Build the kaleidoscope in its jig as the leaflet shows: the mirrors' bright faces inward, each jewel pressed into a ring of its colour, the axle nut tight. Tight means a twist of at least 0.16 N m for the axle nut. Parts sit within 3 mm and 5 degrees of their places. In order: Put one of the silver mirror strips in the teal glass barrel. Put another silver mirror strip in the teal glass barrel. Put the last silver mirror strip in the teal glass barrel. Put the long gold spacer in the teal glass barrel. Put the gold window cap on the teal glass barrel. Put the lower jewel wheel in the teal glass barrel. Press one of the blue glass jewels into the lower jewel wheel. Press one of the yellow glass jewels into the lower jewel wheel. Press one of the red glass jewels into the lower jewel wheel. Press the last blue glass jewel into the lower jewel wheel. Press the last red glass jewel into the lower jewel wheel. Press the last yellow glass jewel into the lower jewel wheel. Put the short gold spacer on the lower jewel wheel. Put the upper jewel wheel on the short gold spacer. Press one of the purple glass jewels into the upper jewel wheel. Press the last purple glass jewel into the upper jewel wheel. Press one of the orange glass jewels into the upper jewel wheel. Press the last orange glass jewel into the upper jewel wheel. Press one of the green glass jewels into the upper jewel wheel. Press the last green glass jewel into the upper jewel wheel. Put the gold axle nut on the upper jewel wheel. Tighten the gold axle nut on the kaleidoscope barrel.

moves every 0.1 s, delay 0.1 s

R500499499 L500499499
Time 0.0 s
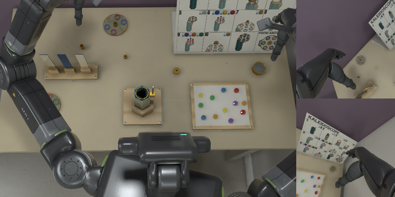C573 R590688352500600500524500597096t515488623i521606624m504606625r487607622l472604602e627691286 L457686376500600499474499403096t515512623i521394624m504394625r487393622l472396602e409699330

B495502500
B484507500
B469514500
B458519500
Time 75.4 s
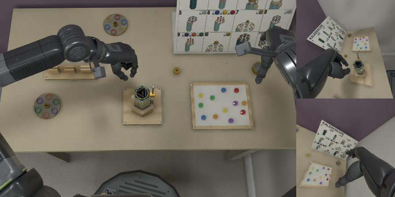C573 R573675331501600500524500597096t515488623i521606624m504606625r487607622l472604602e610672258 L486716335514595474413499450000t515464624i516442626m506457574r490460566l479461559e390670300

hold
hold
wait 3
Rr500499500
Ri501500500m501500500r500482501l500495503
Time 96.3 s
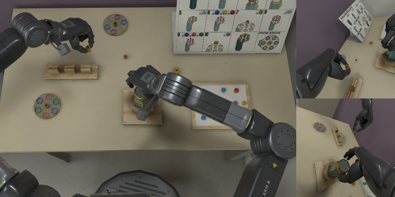C573 R497731327500600501428499569062t515508624i524585625m506585625r490540565l478540559e587702281 L453722361517598488434502425003t516466624i516443626m507455562r490457556l478458551e377676291

R501481498
R502475499
R504469499
R513471500500502500500
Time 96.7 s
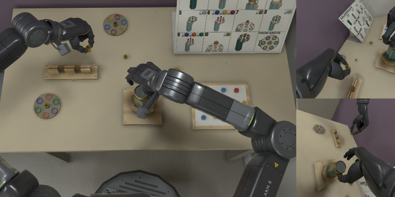C573 R497722327500600501428499569062t515508624i524585625m506585625r490540566l479539560e586696282 L453722361517598488434502425003t516466624i516443626m507455562r490457556l478458551e377676291

R524480501500506500500 Lt499483494
R534490503500510500500
R539497504500511500500
R542499505500511500500
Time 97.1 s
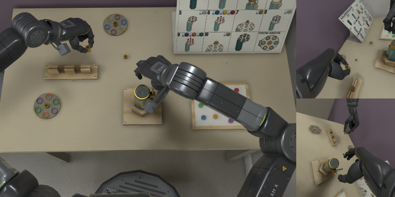C573 R506716328500600501433499574062t515508624i524585625m506585625r490540566l479539560e591693279 L453722361517598488434502425002t514466624i516443626m507455562r490457556l478458551e377676291

R542499504499510499500
R542500504499511499500
R542501504500511500500 Lt503484494
R541504503500510500500
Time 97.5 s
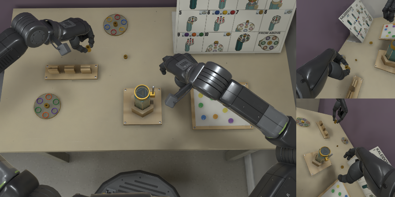C573 R525716332500600500448500585062t515508624i524585625m506585625r490540566l479539560e603694270 L453722361517598488434502425002t513466624i516443626m507455562r490457556l478458551e377676291

R541508502500509500500
R539514502500508500500
R537519502500508500500
R535522501500507499500
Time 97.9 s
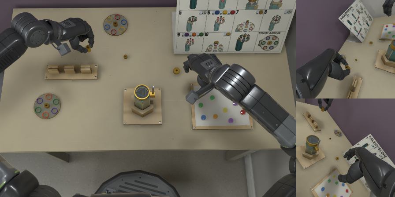C573 R540719333500600500457500591062t515508624i524585625m506585625r490540566l479539560e609696263 L453722361517598488434502425003t514466624i516443626m507455562r490457556l478458551e377676291

R534523500501506499500
R534524500500506500500
R535525500500506500500
R535525500500507500500
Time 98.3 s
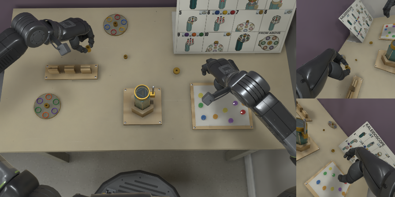C573 R554729334500600500466500594062t515508624i524585625m506585625r490540566l479539560e615701255 L453722361517598488434502425003t514466624i516443626m507455562r490457556l478458551e377676291

R535525499500507500500
R533523500500506500500
R529520500501505500500
R522515500501504500500
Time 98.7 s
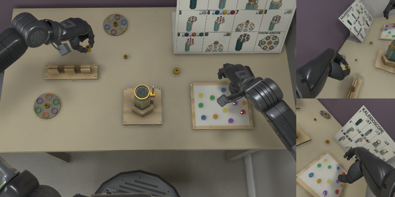C573 R569740335500600500475500597062t515508624i524585625m506585625r490540566l479539560e619705247 L453722361517598488434502425003t514466624i516443626m507455562r490457556l478458551e377676291

R517511500500503500500
R511506500500502499500
hold
hold
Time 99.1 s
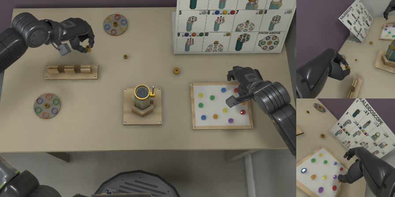C573 R576745336501600500480500598062t515508624i524585625m506585625r490540566l479539560e620706243 L453722361517598488434502425003t514466624i516443626m507455562r490457556l478458551e377676291

Lt503483495i503516494
R500499499
L503497497500499500500
L508495493500497500500
